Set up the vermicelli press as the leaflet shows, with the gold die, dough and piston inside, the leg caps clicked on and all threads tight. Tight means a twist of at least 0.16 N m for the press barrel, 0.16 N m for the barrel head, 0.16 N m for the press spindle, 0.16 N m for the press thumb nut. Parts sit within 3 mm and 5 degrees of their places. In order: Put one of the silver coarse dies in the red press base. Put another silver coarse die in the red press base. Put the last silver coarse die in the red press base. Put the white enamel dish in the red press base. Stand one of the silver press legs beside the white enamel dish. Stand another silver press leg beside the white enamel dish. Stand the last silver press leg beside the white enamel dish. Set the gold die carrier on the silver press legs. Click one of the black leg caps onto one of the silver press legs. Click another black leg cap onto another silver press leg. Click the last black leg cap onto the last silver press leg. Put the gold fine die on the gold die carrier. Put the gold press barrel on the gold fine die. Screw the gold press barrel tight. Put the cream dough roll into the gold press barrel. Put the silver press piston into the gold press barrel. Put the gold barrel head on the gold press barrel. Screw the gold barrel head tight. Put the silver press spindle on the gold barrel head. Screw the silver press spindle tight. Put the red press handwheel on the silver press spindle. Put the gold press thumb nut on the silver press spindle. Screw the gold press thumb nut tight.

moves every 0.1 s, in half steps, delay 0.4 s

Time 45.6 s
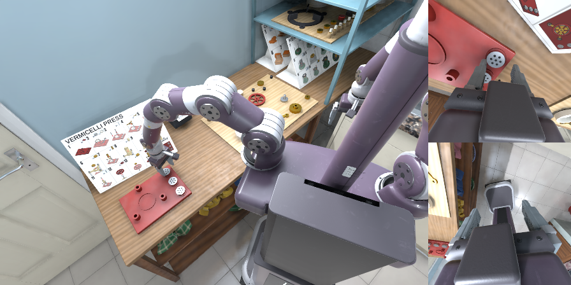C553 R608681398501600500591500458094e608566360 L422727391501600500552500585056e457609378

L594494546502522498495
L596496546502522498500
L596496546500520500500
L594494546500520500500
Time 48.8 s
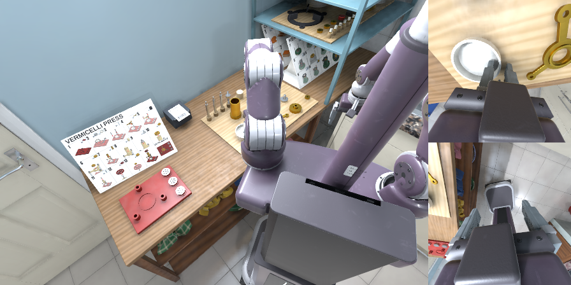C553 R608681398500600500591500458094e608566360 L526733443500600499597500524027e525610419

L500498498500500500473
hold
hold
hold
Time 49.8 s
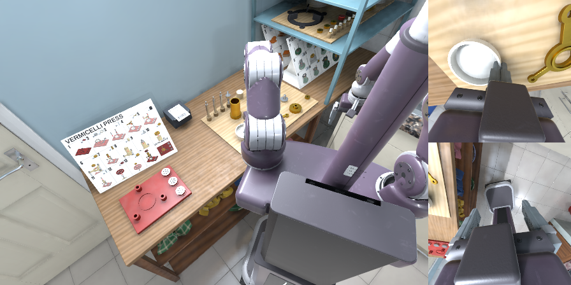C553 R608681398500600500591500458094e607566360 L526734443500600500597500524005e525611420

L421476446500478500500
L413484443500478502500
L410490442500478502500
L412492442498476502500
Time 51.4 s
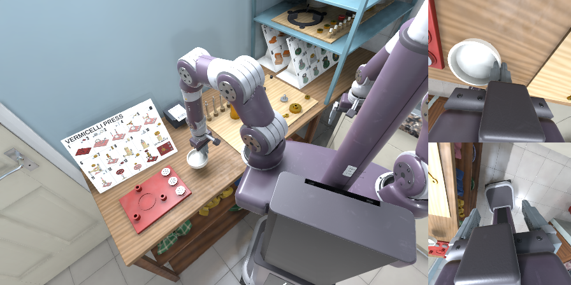C553 R608681398500600500591500458094e608566360 L457722400500600501565499576005e474598390

L410492440498478502500
L410494438498476502500
L410494440498476502500
L410496440498476502500
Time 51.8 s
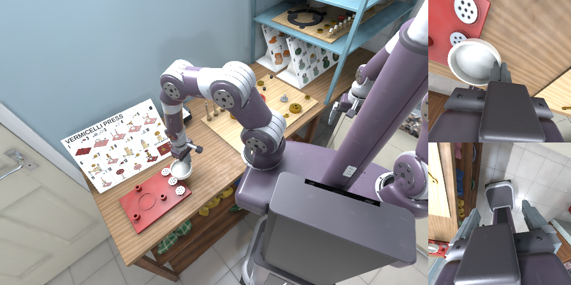C553 R608681398500600500591500458094e608566360 L440721389500600501552499585005e464599378

L412498440498476502500
L414502441500478502500
L419514447500478502500
L429528452500480502500
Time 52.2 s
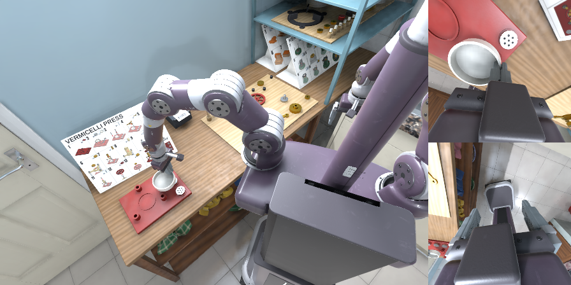C553 R608681398500600500591500458094e608566360 L421720377501600501536499593005e456604368

L455534469498486502500
L479532486
L492518495500498504500
hold
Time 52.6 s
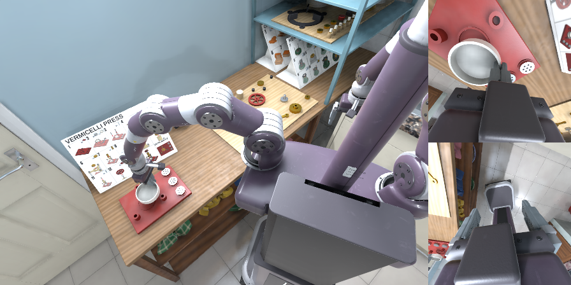C553 R608681398500600501591500458094e608566360 L403724366501600501520499598005e449614360

L502498498
hold
hold
hold
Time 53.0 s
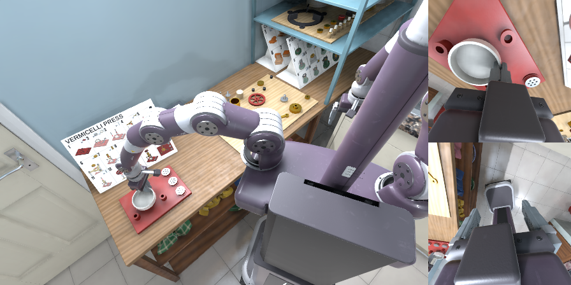C553 R608681398500600501591500458094e608566360 L400728364500600501518499598005e447620359

hold
L502496502
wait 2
L502498498
hold
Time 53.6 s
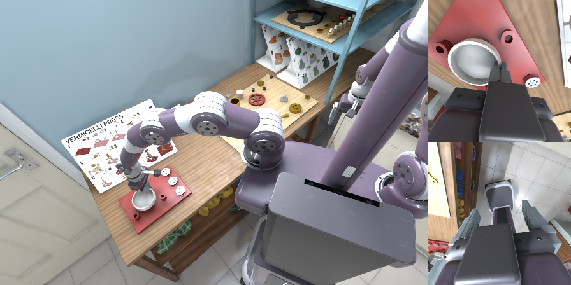C553 R608681398500600501591500458094e608566360 L400729364500600501518499598005e447620359

L502500498
L502504500
L502506500
L502506500
L502506500
L502506498
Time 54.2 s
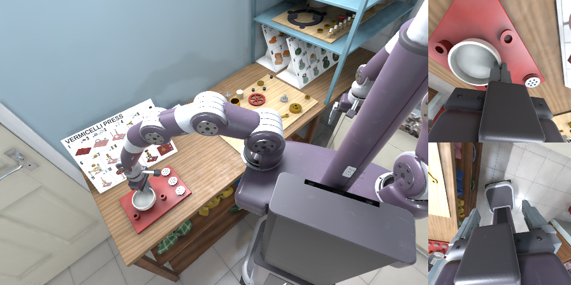C553 R608681398500600501591500458094e608566360 L400729364500600501518499598005e447621359

L502506498
L502506500
L502506500
L502506500
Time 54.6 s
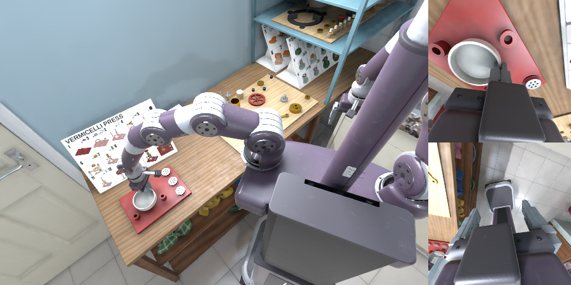C553 R608681398500600501591500458094e608566360 L400731364500600501518499598005e447622359

L502504498
hold
hold
L500498500500500500500
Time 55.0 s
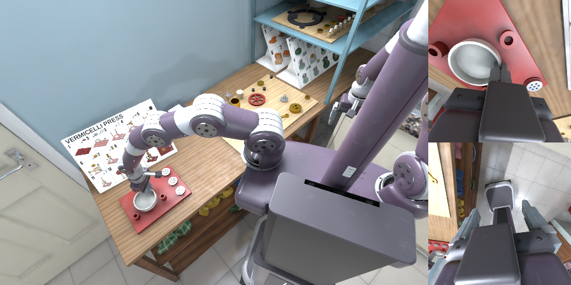C553 R608681398500600501591500458094e608566360 L400733364500600500517500598005e447624360

hold
hold
L502498498
L502498498500500500515
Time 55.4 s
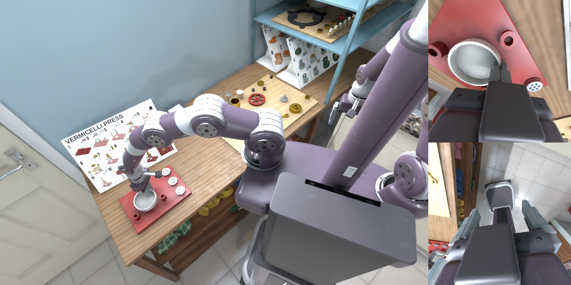C553 R608681398500600500591500458094e608566360 L400733364500600500517500598005e447624360

L502500498500500500512
L502502498
hold
hold
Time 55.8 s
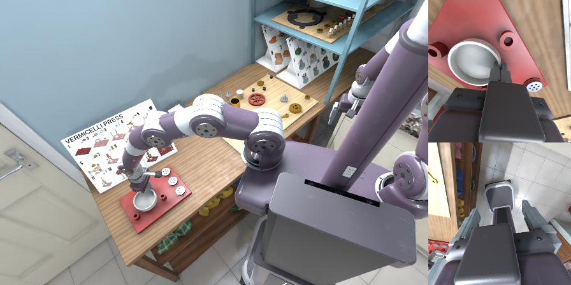C553 R608681398500600500591500458094e608566360 L400733364500600500517500598020e447624360

L502486500
L504470500
L507456507500504500500
L512448515500508500505
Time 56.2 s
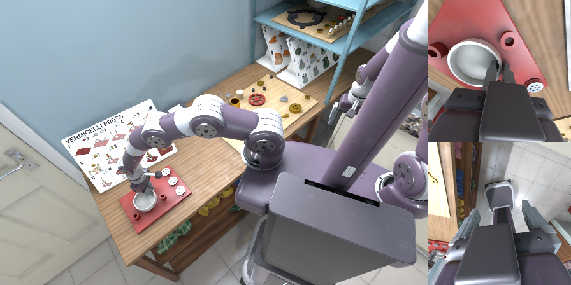C553 R608681398500600501591500458094e608566360 L400733364500600500517500598017e447624359

L524450539500518500500
L540454564500528500500
L552464580500532500500
L555470586500534498500
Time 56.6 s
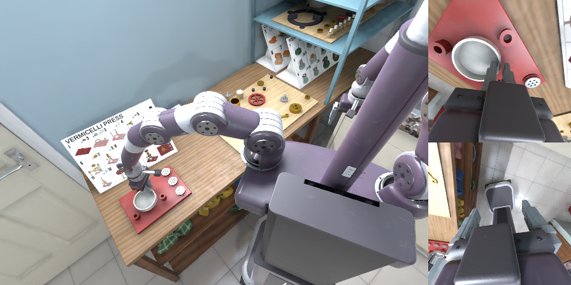C553 R608681398501600501591500458094e608566360 L401725366500600500520500598022e448616360

L555474588500536498500
L555476586500536498504
L557476588500536498500
L557476588500536498500
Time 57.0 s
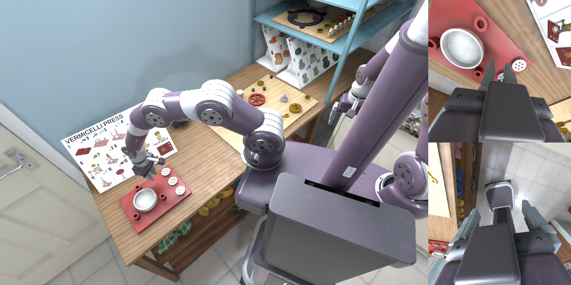C553 R608681398501600500591500458094e608566360 L411717382499600500542500591022e454605370

L555476588502534498500
L557476586502534498500
L557476586500536500500
L555476586500536500500
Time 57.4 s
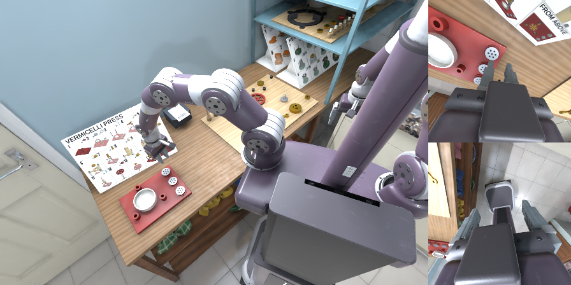C553 R608681398501600500591500458094e608566360 L423712401499600500565501576026e461599382

L555476588500536498504
L555476588502534498500
L555478588502534498500
L555476586500536498500
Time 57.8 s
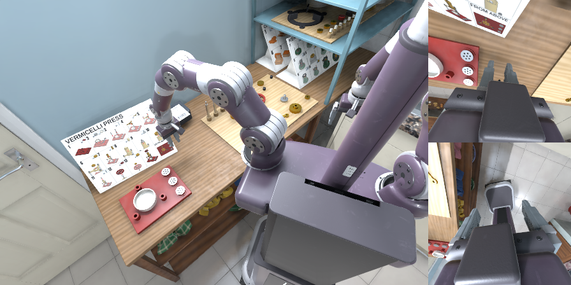C553 R608681398501600500591500458094e608566360 L434708417499600499580501559026e470595393

L557476586500536500500
L555476588502536500500
L555476586502536498500
L555476586502534498505
